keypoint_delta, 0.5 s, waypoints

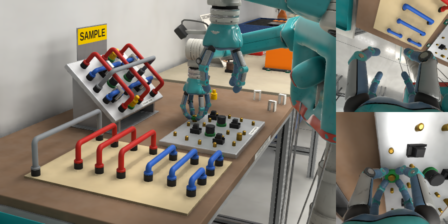R 103 447 1534, 0 100 0, 35 0 -94, 25, tips 0 -19 123, 19 0 122, 0 20 122, -20 0 122. L 118 224 1018, 0 100 1, -71 0 71, 70, tips 0 42 123, 41 0 123, 0 -42 123, -41 0 123. Base. Camera 477, 1 27 96, 100 -3 0

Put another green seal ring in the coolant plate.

R500508501506500485495500513t500506497i491500496m500490496r508500497 L501499500502500497496500504t500499500i501500500m500499500r499500500 B500500500
